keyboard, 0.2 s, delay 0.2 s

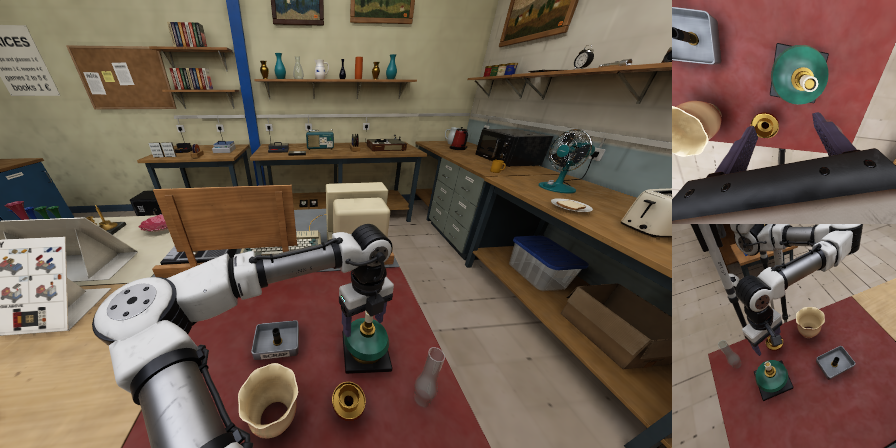R 65 482 383, 0 100 0, 90 0 43, 78. Base. Camera 1499, 0 49 87, 100 0 0

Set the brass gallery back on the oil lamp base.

> a8 f6 s19 q7 z13
